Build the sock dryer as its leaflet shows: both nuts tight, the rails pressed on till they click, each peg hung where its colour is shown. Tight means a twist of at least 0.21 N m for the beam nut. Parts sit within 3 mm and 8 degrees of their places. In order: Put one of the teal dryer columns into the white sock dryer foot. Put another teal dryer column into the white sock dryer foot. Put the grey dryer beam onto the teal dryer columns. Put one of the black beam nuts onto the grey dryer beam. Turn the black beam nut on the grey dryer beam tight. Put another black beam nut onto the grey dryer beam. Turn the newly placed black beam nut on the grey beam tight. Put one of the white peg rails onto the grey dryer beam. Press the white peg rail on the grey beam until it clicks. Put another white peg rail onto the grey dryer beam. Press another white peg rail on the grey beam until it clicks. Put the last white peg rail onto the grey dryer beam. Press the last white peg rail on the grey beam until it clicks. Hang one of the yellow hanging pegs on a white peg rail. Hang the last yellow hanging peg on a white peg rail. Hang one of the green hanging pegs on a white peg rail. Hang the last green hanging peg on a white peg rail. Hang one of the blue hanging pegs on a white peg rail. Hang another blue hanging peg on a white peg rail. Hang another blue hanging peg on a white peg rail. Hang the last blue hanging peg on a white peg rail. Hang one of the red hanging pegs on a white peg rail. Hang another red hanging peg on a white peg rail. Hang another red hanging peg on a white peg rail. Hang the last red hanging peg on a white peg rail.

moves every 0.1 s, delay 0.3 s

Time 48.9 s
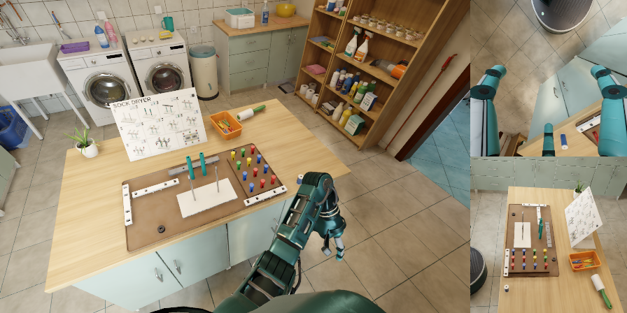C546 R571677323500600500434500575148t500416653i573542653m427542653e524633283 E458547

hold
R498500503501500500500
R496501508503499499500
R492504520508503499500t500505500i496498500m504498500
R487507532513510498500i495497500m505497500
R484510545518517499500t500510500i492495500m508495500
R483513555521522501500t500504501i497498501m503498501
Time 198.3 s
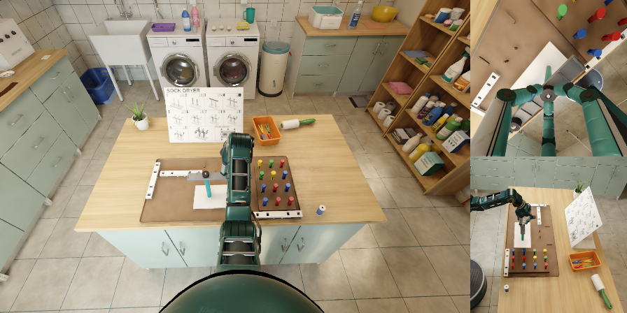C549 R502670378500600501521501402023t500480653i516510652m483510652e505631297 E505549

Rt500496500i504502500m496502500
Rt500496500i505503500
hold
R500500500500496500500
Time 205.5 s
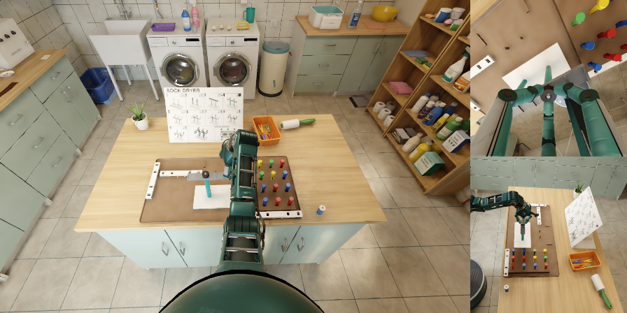C549 R502670378500600500542500409022t500481652i516509652m483510652e507629299 E505549

Rt500498500i501501500m499501500
Rt500498500i502501500m498501500
R500500500500500500500t500494500i505503500m495503500
hold
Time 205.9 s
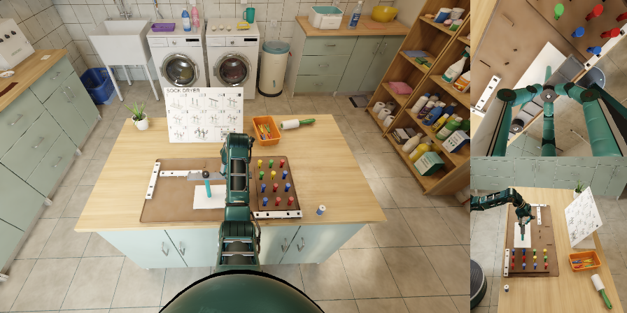C549 R502670378500600500519500402026t500479653i518510652m481511652e505631297 E505549

Rm498501500
Rt500499499
R500500499500491500500
R500501499499469500500
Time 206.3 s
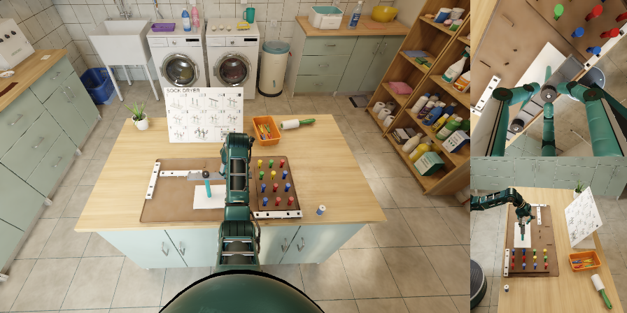C549 R502670378500600500519500402037t500473653i523513652m476514652e505631297 E505549

R500501500499451500500
R500500502500443500500
R500500501500441501500
R500500501500440501500
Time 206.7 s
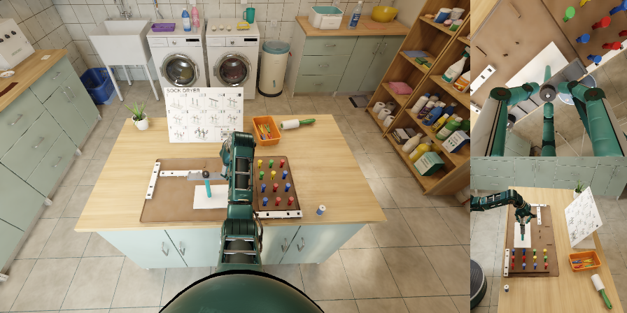C549 R502670378501600500554499416037t500473652i523513652m477513652e508629300 E505549

R499500501500443501500t500504500i496498500m504498500
R499499500500449501500t500509500i491495500m508495500
R500499500500454500500t500501500i497498499m502499499
R500499500500465500500t500506498i492495496m508495496
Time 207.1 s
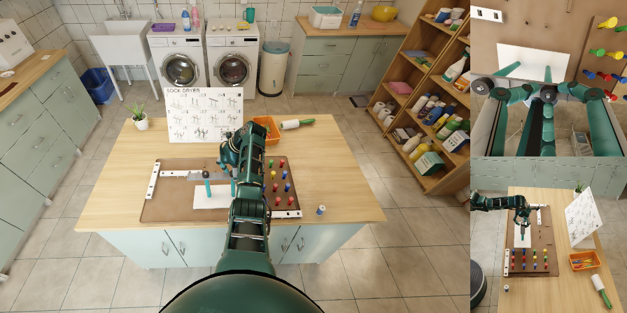C549 R502670378501600500599499485035t500474652i523513652m478513652e511617310 E505549

R500499500499481500500t500509495i488493493m513492493
R500500500499504500500t500513495i485491492m516491492
R500500500500527500500t500509496i488493494m512493494
R500499499501541500500m513493494
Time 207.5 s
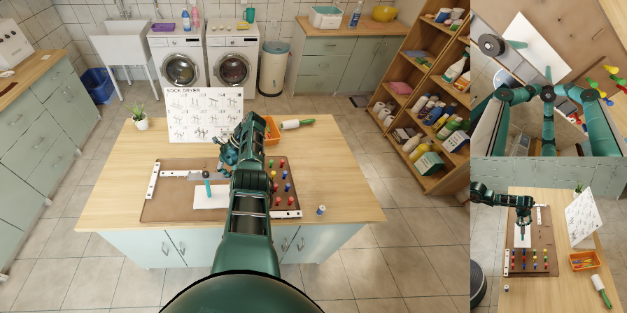C549 R502670378500600500594500534023t500480651i516509651m483510651e512604319 E505549

R500499499501550500500t500510496i488493494m514492493
R500500499500556500500m515492493
R499500499500560500500i487493493
R499500499500561500500
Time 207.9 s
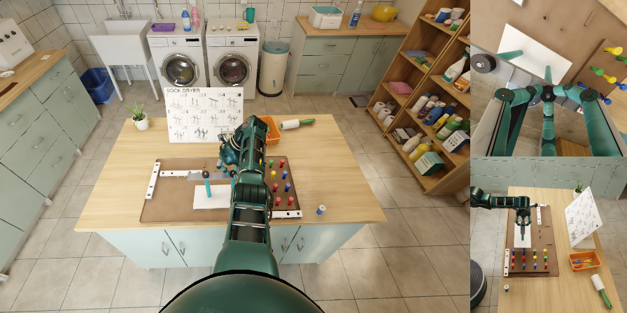C549 R502670378500600500600500493022t500480651i516509651m483510651e512614313 E505549

R499500499501560500500
R499500499501556500500t500508497i490494495m511494495
R499500500501538500500t500503499i497498499m504498499
R499500500500517499500t500499500i501500500m499500500
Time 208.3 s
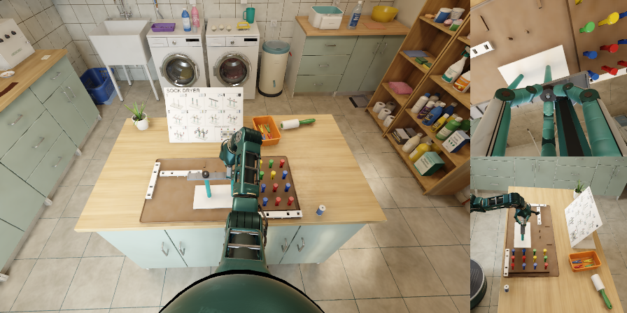C549 R502670378500600500551500414022t500480651i516509651m483510651e507629299 E505549

hold
R499501500500496500500t500498499i501501499m499501499
R500501499500475500500t500498500i501501500m498501500
R501500499499455499500t500497500i502501500m497502500
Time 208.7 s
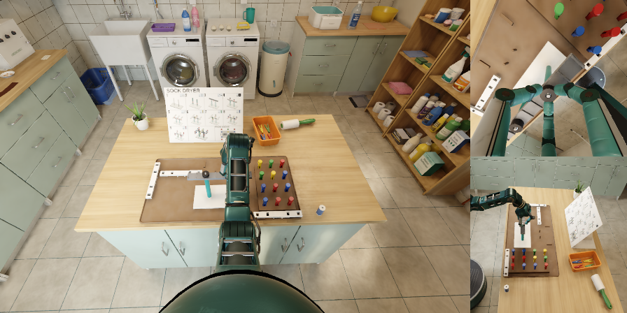C549 R502670378500600500518500402025t500478652i517510652m482510652e505631297 E505549

R501499500500444500500m498501500
R500499501500441501500t500499500
R500499501500440500500t500499500i502501500m499501500
R500499501500441500500t500501501i500500501m501500501
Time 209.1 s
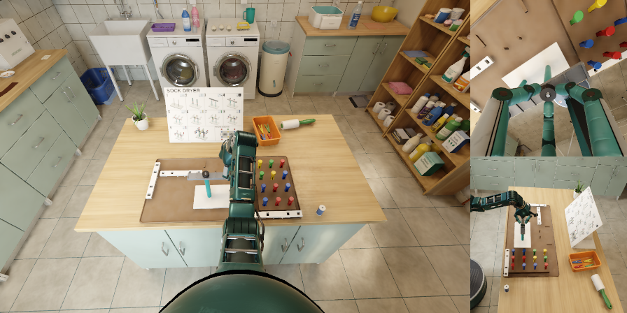C549 R502670378501600500558499418030t500476652i519511651m480512652e507630299 E505549

R500500500500444501500t500507501i498499501m506497501
R500500500499448501500t500509501m507496501
R499499500499462500500t500505500i496498500m504498500
R499499500500481500500t500500499i495497500m501500500
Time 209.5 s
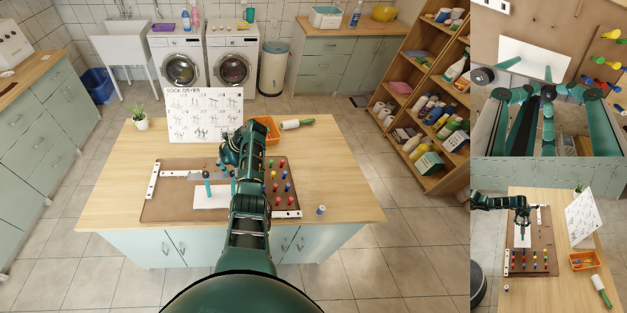C549 R502670378500600501600500499029t500477652i520512652m480511652e512615312 E505549

R500500500500507500500t500505497i495497497m508496496
R501500500500532500500t500509496i490494495m514492493
R501501500500548500500t500511496i489494494m515492493
R501500500500556500500i488493494m514492493
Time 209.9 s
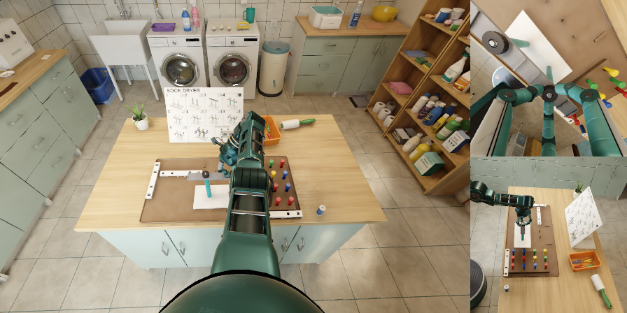C549 R502670378500600500594500533025t500481653i518510653m482511654e512605318 E505549

R501499499500559500500t500511496i486492493m516491492
R501499499501560500500t500512495i485491492m517490491
R501500499501560500500t500513494i484491491m518490490
R500500499500560499500
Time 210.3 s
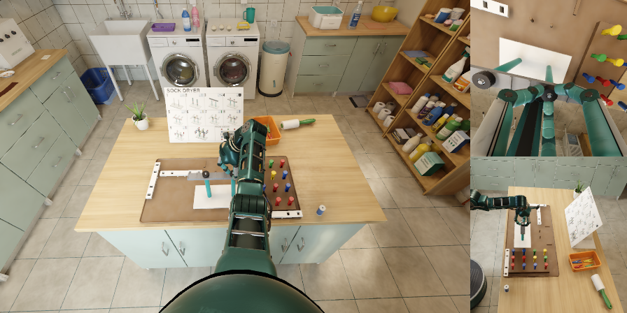C549 R502670378500600499589500455022t500483652i518510652m483510653e511623305 E505549

R500499499500550499500t500507497i491495496m510494495
R500500499501529499500t500501500i499500500m501499500
R500500499501511499500t500499500i501500500m499500500
Rt500498500i501501500m499501500
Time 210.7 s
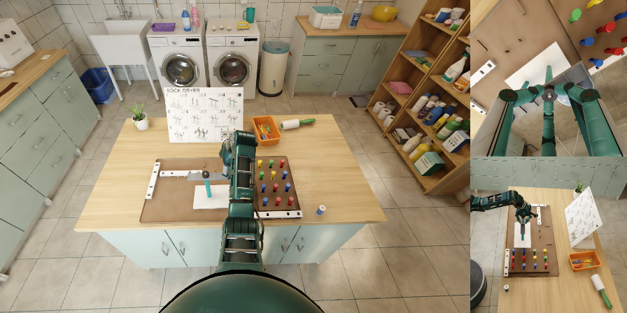C549 R502670378500600499535500406021t500483652i518510652m483510653e507629299 E505549

R500500499499489500500t500498499i501501499m498501499
R500501499499467500500t500498500i502501500
R501501500500449500500t500493500i506503500m495503500
R501500500500442500500t500492500i504503500
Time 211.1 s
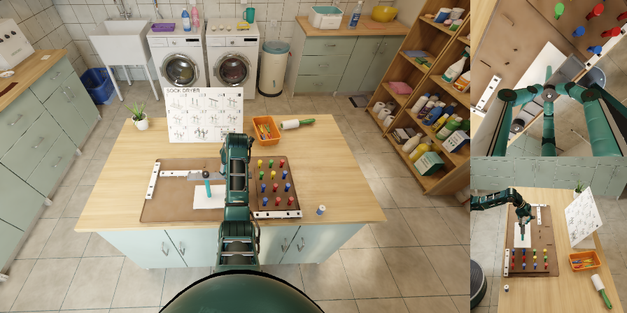C549 R502670378500600500520500402026t500480653i519511653m481511653e504631297 E505549

R501499500500441500500t500495500i502501500m497502500
R501499501500441500500t500499500
R500500501500442501500t500507500i495497500m506497499
R500499501500447501500t500512500i491495500m505497500
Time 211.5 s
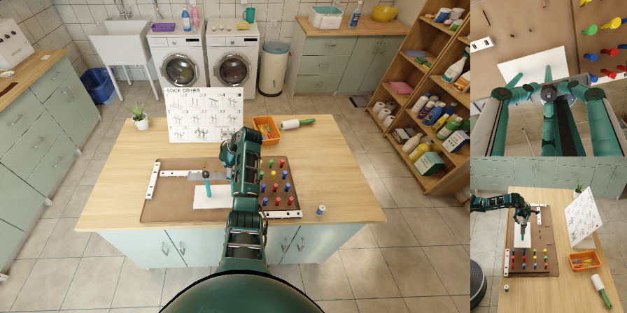C549 R502670378501600500585499448038t500472653i524514652m477513653e510624304 E505549

R500499500500453501500t500506500i491495500m505497500
R500499500500468500500t500503500i495497500m504497500
R500499500499488500500t500503499i499499499m502499499
R500500500500514500500t500509496i493496496m508496496
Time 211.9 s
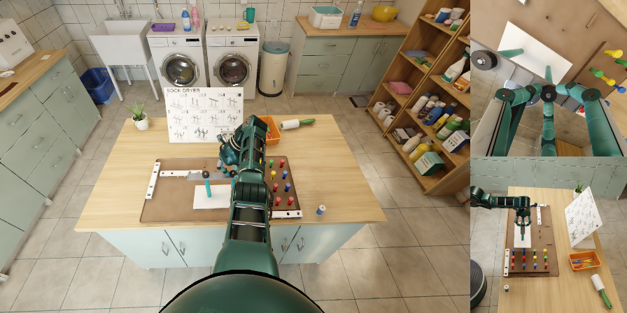C549 R502670378500600501597500522025t500480653i517510653m481511653e512609316 E505549

R500500499500534500500t500513494i487492493m513492493
R501500498500547500500t500512495i489494494m513492493
R501500499500555500500t500512495i488493494m514492493
R501499498500560500500t500513494i487492493m515491492
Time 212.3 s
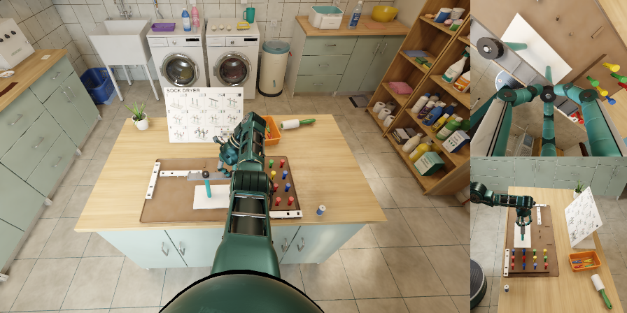C549 R502670378500600500598500519023t500481653i516509652m482511653e512607317 E505549

R500499498501562500500t500515493i485491492m516490491
R500499498501561500500m516490491
R499499498501561500500m516490491
R499499499501549500500t500508497i493496496m508495496
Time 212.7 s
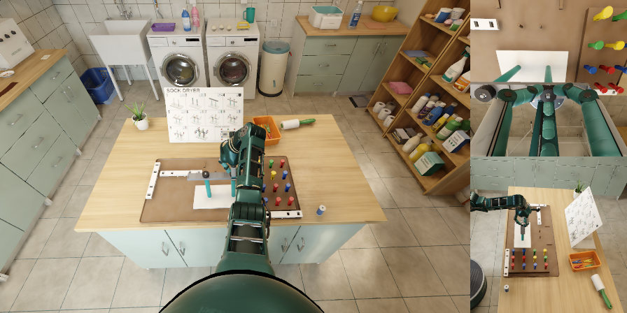C549 R502670378501600499576499435021t500481653i515509652m482510652e510626302 E505549

R499499500501527500500t500501500i501500500m500500501
R499499499500510500500t500499500m499500500
Rt500498500i500500499m499501500
R500500499t500497499i500500499m498501499
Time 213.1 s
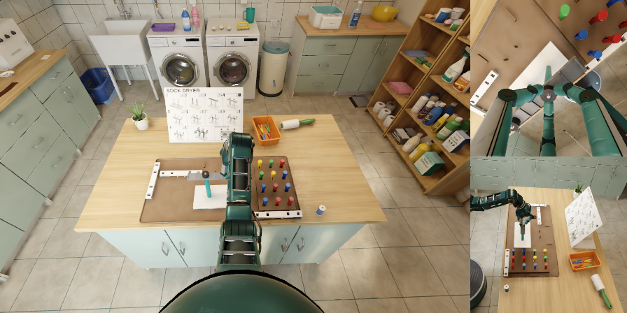C549 R502670378500600500521500402023t500481653i517510652m482510653e505631297 E505549

Rt500497500i501501500m497502500
Rt500494500i505503500m496503500
hold
Rt500497500
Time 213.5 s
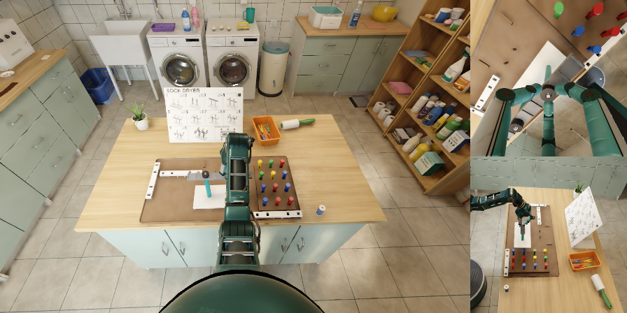C549 R502670378500600500519500402028t500477653i519511652m480512652e505631297 E505549

R500500500500499500500
R501500501500485500500
R501499501500467500500
R501499500500456500500
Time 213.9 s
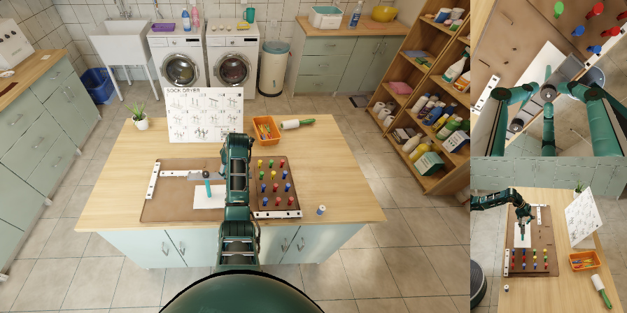C549 R502670378500600500519500402037t500473653i523513652m477513652e505631297 E505549

R500500500500453500500
R500500500501453500500
R500500500500453501500
R500500500500453501500
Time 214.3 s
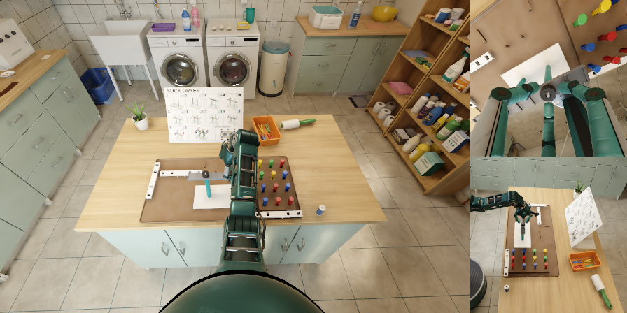C549 R502670378501600500562499421037t500473653i523513652m477513652e508629300 E505549

R500499501500453500500t500503500i499500500m501499500
R500500501500453500500t500508500i494497500m506496500
R500501501500454500500t500512500i490494500m510494500
R500500500500466500500t500506500i490494500m509495500
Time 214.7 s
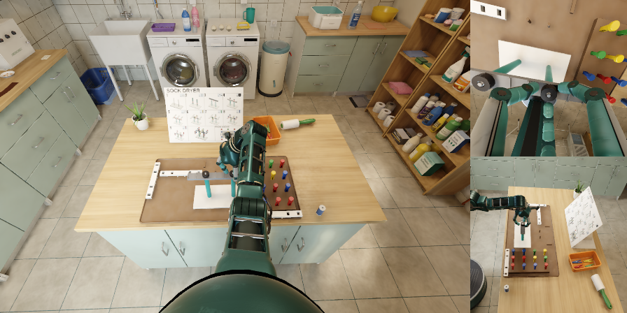C549 R502670378500600500599500487037t500473653i523513652m477513652e512618310 E505549

R500500500500484500500t500500499i496498500m505497500
R500500500499509500500t500508496i492495495m509495495
R500501499500531500500t500518491i482490488m519489487
R500501499500545500500i483490489m519489488
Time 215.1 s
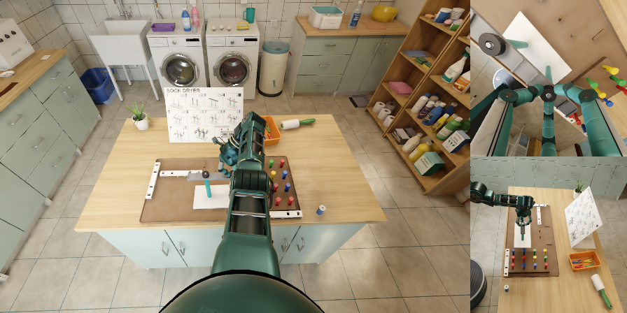C549 R502670378500600501594500533022t500481654i517510653m483510654e512606318 E505549

R499500499500550500500t500520491i480489488m522487486
R499500499500553500500t500524488i476486484m527484482
R499500499500553500500t500527485i473485481m531482477
R502500499501554500500t500524487m531482478
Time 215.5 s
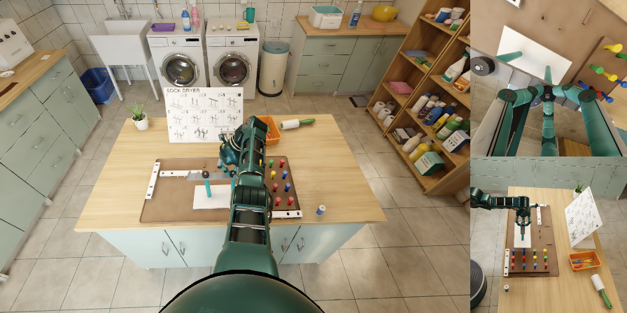C549 R502670378501600500599499489019t500482652i514508651m484509652e512615312 E505549

R502500499501554500500t500522488i471484481m530483480
R502499500501541500500i471484481m528484481
R502500499501521500500
Rt500521489i472485482m528485482
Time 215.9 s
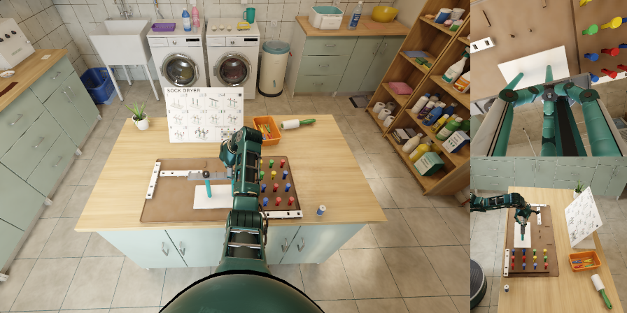C549 R502670378500600500558500418020t500484652i517510652m484509652e508628300 E505549

Rt500519489i473486483m528485482
Rt500519490i473486484m528486483
R502500498499510500500i473487484m527487483
R502500498499523500500t500518490i473487484m527487483
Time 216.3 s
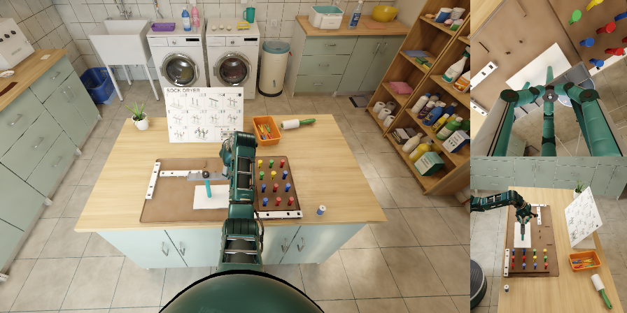C549 R502670378500600501543501410020t500484652i517510652m483510653e507630298 E505549

R502500498500524499500i473487484m527487483
R501500497500514499500i473488484m528488483
Rt500520490i471487483m528487483
Rt500523488i470486481m528488482
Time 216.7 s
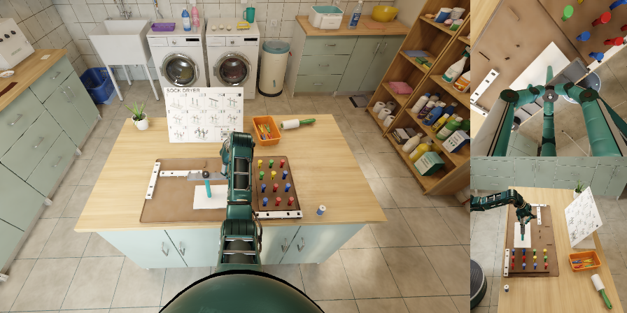C549 R502670378500600500523500403021t500483652i517510653m483510653e505631297 E505549

Ri471486481m527488483
R502500500t500511495i485493493m514494493
R503499500t500499500i500500501m501500500
R503494500t500499500i501500500m499500500
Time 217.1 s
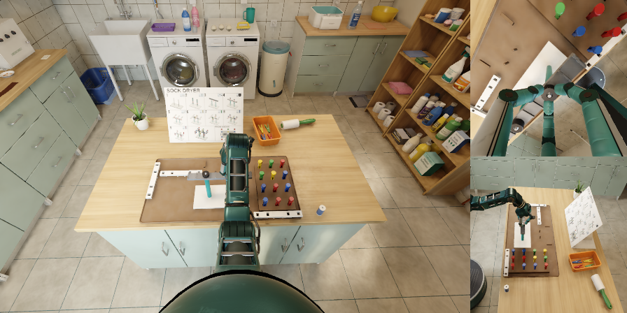C549 R502670378500600501519500402021t500482653i517510653m484509652e505631297 E505549

R502487500t500501500m501500500
R496478498500496500500t500501499m501499499
R487472496500488500500t500498499i502501500m500500499
R476475493500480500500t500492500i506504500m494504500
R466484489499475500500t500487500i511506500m489507500
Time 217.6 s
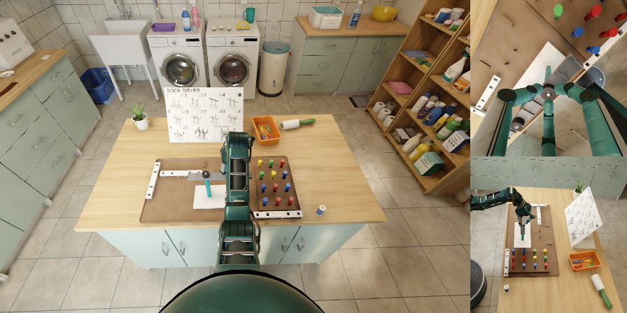C549 R502668378500600500518500402024t500480653i518510653m482510653e505630298 E505549

R466494489499477500500t500488500m489506500
R475500493500484500500
R487502497500491501500m496502500
R495501499
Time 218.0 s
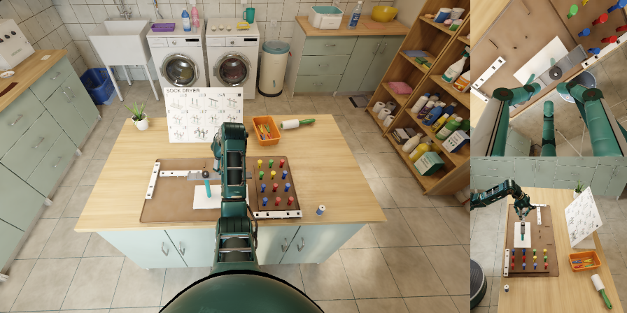C549 R493658375500600500542500409036t500473653i523513653m478513653e502629299 E505549

hold
hold
hold
B504500498
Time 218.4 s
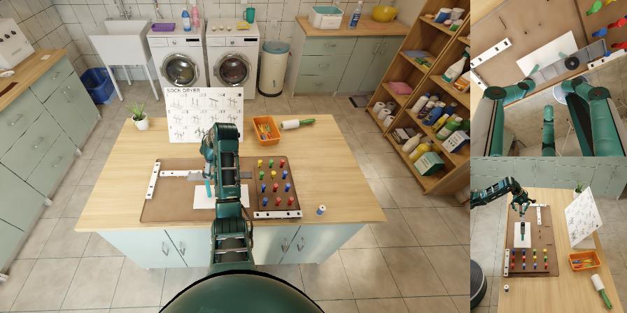C549 R486658373500600500556500417051t500466653i529517653m471517652e500629299 E505549

B515500493
B530500486
B544499480
R502504507 B554499475
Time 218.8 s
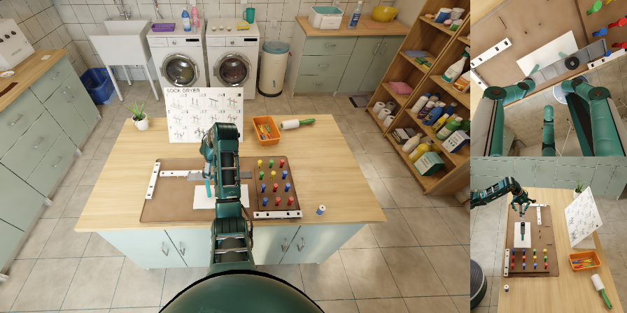C549 R486658373500600500556500417051t500466653i529517653m471517652e500629300 E505549

B560498473
B561498473
B557499475
B548499480
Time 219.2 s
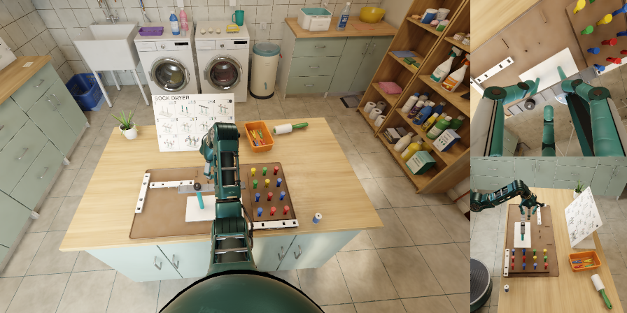C549 R486658373500600501556501417051t500466653i529517653m471517652e502629303 E505549

B537499483
B522499490
hold
hold
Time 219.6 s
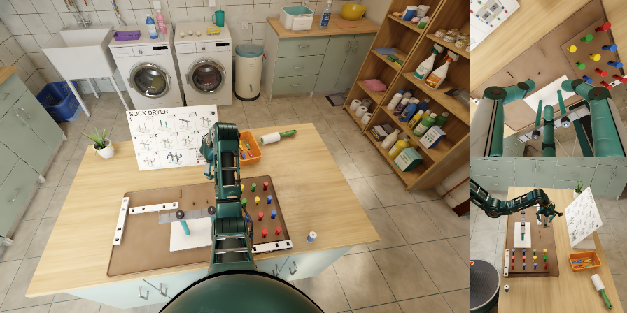C549 R486659373500600500556500417051t500466653i529517653m471517652e500629298 E505549

hold
hold
hold
hold
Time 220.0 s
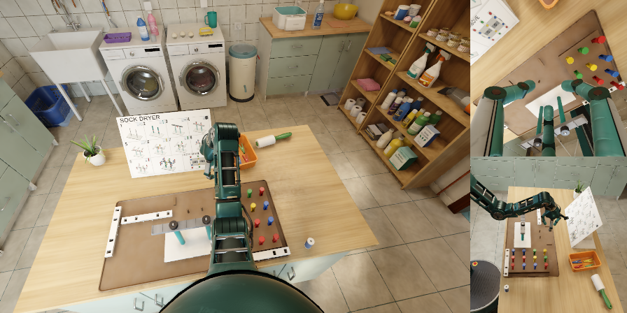C549 R486658373500600500556500417051t500466653i529517653m471517652e500629299 E505549

hold
hold
hold
hold
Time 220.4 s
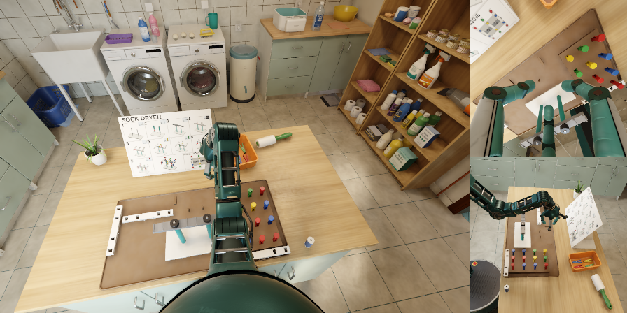C549 R486658373500600500556500417051t500466653i529517653m471517652e500629299 E505549

R495501498500496500500
R489503496500490500500
R476506492500482500500
R466507488500474500500
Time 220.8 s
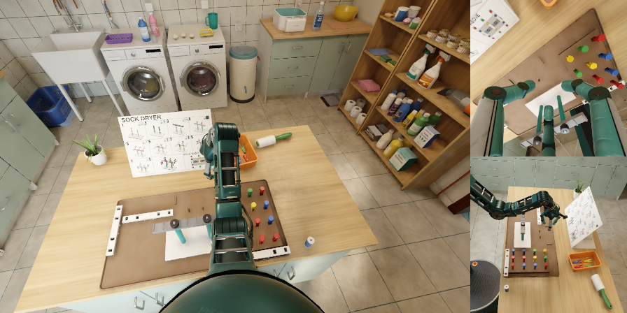C548 R486658373500600500556500417051t500466653i529517653m471517652e501629300 E505549

R457507485500468500500
R452507484500465500500
R451508485500464500500
R453509486500463500500
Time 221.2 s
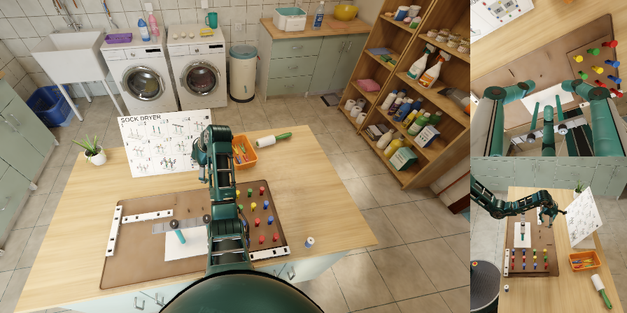C549 R477660370500600501575500433051t500466653i529517653m471517652e497630298 E505549

R454510486499463501500
R455510485499464501500
R455508484500464501500
R455507483500464500500
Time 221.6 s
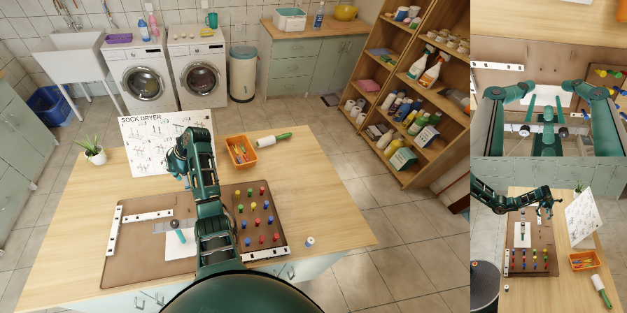C549 R455664363501600501599500486051t500466653i529517653m471517652e488626300 E505549

R456506485500466500500
R460505488500470500500
R470504492500478501500
R482503494500486501500
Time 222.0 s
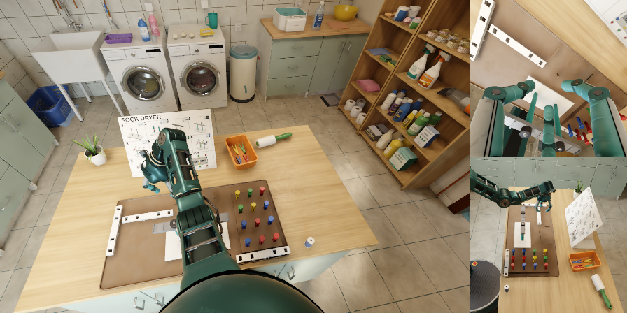C549 R436668356500600500592500538051t500466653i529517653m471517652e476618304 E505549

R492502497
R498500499500498500500
hold
hold
